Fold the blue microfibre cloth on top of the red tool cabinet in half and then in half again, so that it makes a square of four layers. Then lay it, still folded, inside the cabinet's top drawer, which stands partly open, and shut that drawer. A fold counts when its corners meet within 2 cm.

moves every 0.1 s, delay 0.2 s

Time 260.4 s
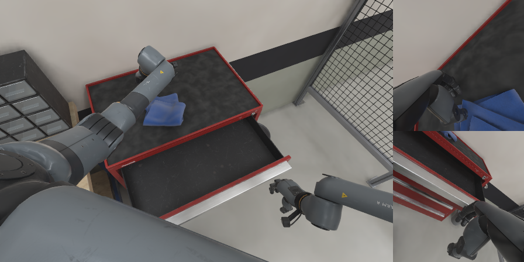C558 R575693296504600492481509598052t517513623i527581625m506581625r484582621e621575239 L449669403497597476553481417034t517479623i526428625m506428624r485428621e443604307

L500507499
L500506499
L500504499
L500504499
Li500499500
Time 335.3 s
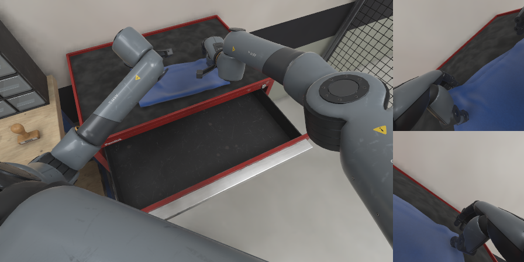C558 R510629410489585552481447583025t517527623i525569625m506568624r486566621e552562293 L455628382500600501535500406045t517484623i526422624m506423624r485424621e420611286

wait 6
R500499500 L500501501
R500495500 L499502503
R500494501 L498503506
R499497502501501501500 L497502511
R499500502502501501500t500501500 L495501515
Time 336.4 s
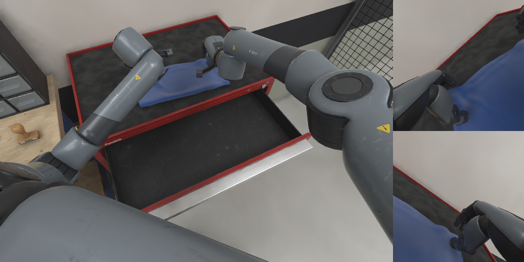C558 R510627410489585552481447583026t517525624i525567625m506567624r486568621e552561293 L455628383500600500535500406044t517483623i526423624m506423624r485423621e420611286

R499500502502501501500t500502500 L494500516
R499500503502501500500 L494500517
R499500503502501500500 L494500518
R499499502502502501500 L494500516
R499499502 L495499513
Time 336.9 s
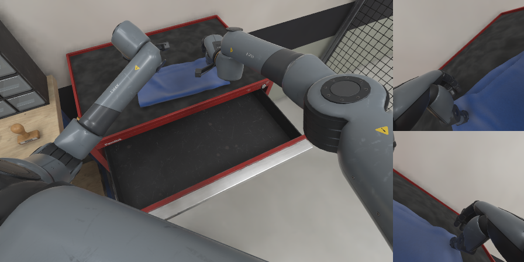C558 R509627412489583554483444581025t517526624i525567625m506567624r486568621e551562293 L452629392500600500535500406044t517483623i526423624m506423624r485423621e421609290

R499497501 L496497510
R500493500e508499501 L498493506
R500486500 L500486503e498495507
R501478499498500499500 L504478501e499493509
R507474494495500498500 L512476500500504500500
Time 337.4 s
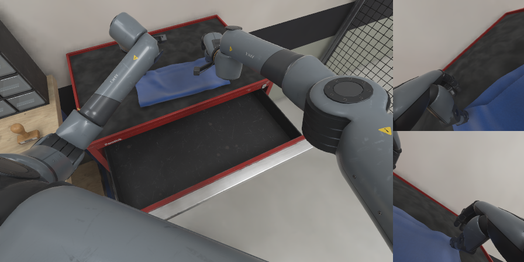C558 R509625412489582556485443581025t517526624i525567625m506567624r486568621e552563293 L450627397500600500535500406044t517483623i526423624m506423624r485423621e422607295

R521477483492501498500 L524481500499514500500
R532483473491501499500 L534488500499523500500
R539487468491501499500 L540492499499527501500
R541490465490501499500 L542494499499528501500
R540491465490501499500 L541495500499528500500
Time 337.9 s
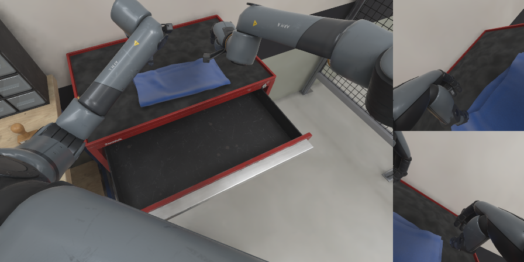C558 R519613404492588547485453587025t517526624i525567625m506567624r486568621e567548293 L461617398500600499512499401044t517483623i526423624m506423624r485423621e423603300

R540490466490501499500 L541496500498529499500
R539490467490501499500 L541496499499529500500
R539489467490501499500 L541496499499529500500
R540490466490501499500 L541495500499529500500
R540491466491503499500 L540497501499528500500
